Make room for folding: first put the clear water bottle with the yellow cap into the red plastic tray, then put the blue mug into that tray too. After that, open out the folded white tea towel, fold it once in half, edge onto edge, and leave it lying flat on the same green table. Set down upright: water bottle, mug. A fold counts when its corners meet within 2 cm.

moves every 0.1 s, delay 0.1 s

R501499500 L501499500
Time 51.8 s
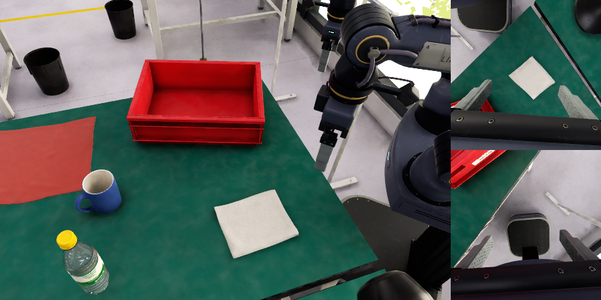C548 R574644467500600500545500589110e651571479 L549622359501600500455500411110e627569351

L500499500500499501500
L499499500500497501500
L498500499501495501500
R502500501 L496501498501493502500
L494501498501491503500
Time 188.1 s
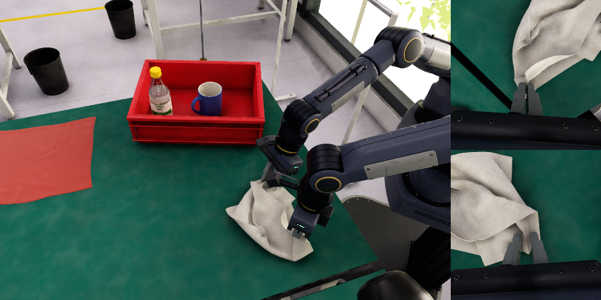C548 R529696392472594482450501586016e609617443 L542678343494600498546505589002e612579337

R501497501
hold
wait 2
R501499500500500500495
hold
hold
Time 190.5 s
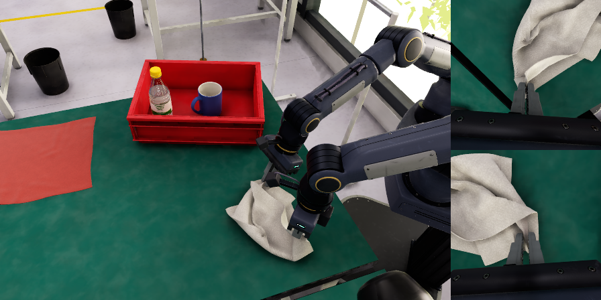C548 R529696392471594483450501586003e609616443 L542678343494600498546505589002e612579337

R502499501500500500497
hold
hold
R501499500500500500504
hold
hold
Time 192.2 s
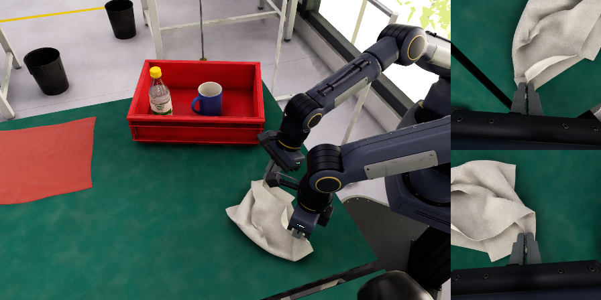C548 R529690391471594483450501586003e610614442 L542678343494600498546505589002e612579337

R502493498
R502494499
hold
hold
hold
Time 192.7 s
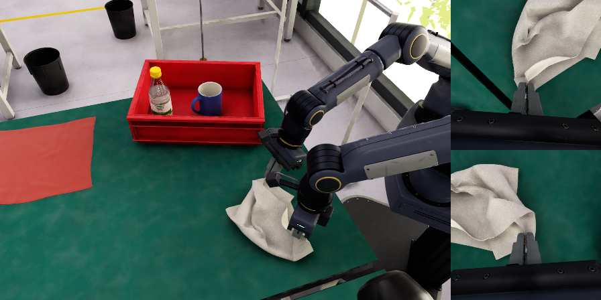C548 R529688390471594483450501586003e610614442 L542678343494600498546505589002e612579337

R501497501500499501500 L501497500
R501493501501498502500 L501494499500501500500
R501490500502498503500 L501492499500502500500
R501488500502497504500 L501490499500503501500
R500485501503496505500 L501488498499503501500
R500482501504495505500 L501486498499504501500
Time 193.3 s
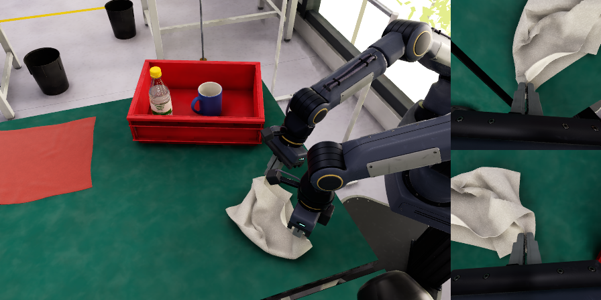C548 R529684390467593484446496584003e612610442 L541674342493600498549505587002e614577339

R500479500504494506500 L500483497500505501500
R499476500504492507500 L500480496500506501500
R498476500504491508500 L499479496499507501500
R497476500504491508500 L498480496498508501500
R496477500504491508500 L497481496498509501500
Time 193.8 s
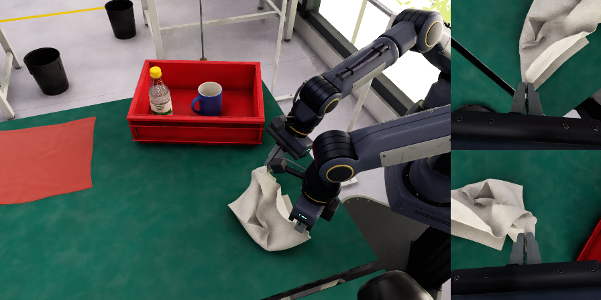C548 R527672390458590486436482575003e616603442 L540665340491600497558507581002e618575343

R495478501503491508500 L497482496499509502500
R494480502503491508500 L497483496499509502500
R493481503503491507500 L496483496498509502500
R491482503504491508500 L494484496498509502500
R491482503504491508500 L494485497498509502500
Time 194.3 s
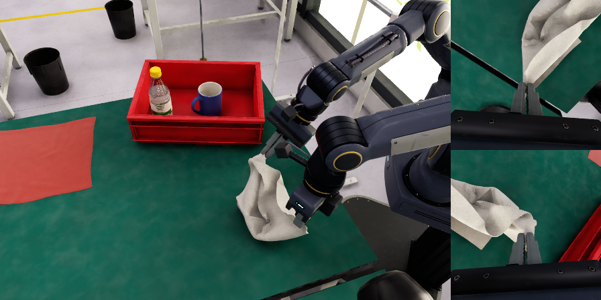C548 R523661390448584483428468561003e618599445 L538655337487599496571512569002e620573345

R491484504504492508500 L494485496497510502500
R490484505504492508500 L494485496497510503500
R490484504504492508500 L494486497498509503500
R490483504504492509500 L494486497498509502500
R490485503504492509500 L493487497497508502500
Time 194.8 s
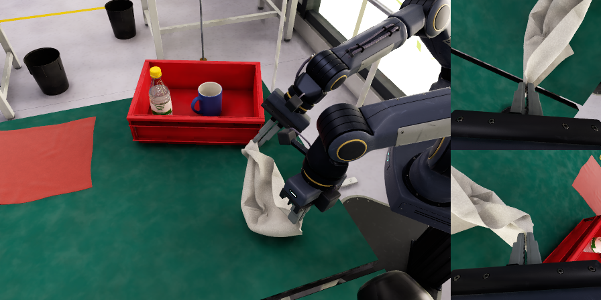C548 R517652392439576480425452546003e619598448 L533648335482598495582518555002e620573345

R490487503504493509500 L492488497497508503500
R490487503505493509500 L492488497498508503500
R490487503505493509500 L493488498498508502500
R489487503505493509500 L492488498497507502500
R489487503505493509500 L492489498497507502500
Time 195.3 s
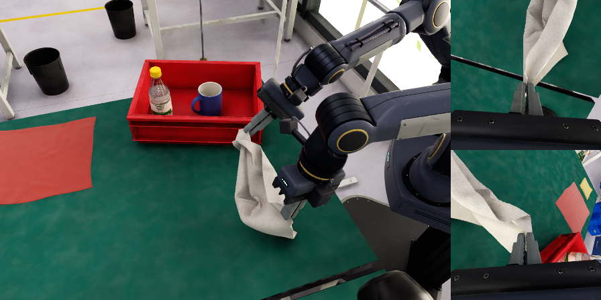C548 R511645393430567477429436531003e618597449 L529641334478597493588523541002e619574344

R489487503505493510500 L491489497497507503500
R488488503505494510500 L490489497497507503500
R487488503505494510500 L489489497497507503500
R487488503505494510500 L489490496497507502500
R487488503506495510500 L490490497497507502500
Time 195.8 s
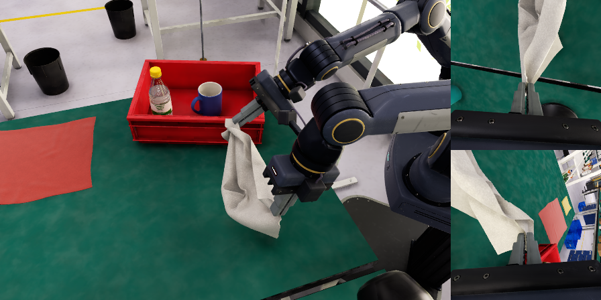C548 R503639395422556474439422516002e617599451 L522636332472596491592529527002e616575342

R487488503506495510500 L490489497497508503500
R486488503505496511500 L489489496497508503500
R485487502505496511500 L489489496496507503500
R486488500505496511500 L489490496496507503500
R485489501505496511500 L488490496496508502500
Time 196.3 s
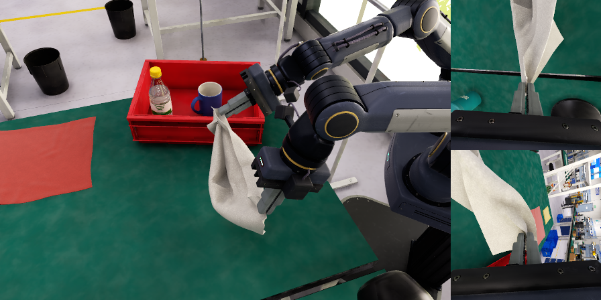C548 R494632396413541472457410501002e614603450 L515630329466593489593535510002e613578339

R486490500505497510500 L489490497496508502500
R487490500504498509500 L489491498496507502500
R490491499503498507500 L492492499497505502500
R492493500502499506500 L493493499498504502500
R494494501501499505500 L495495499498503501500
